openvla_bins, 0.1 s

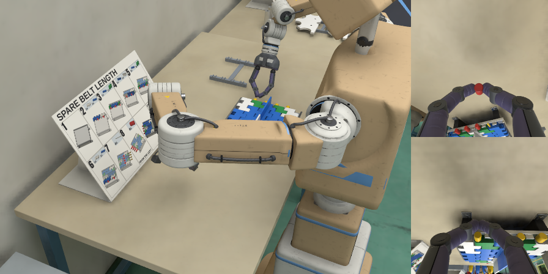R 199 -159 1686, -21 96 17, 90 26 -34, 0, tips 0 -7 146, 0 4 147. L -52 79 1337, 22 56 80, -72 -46 52, 7, tips 0 11 145, 0 -12 146. Base. Camera 1830, 0 -79 -61

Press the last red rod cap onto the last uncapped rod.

127 129 127 128 128 128 0 128 128 128 128 128 128 136 124 135 134 126 117 0 128 128 128 128 128 128 128 128 128
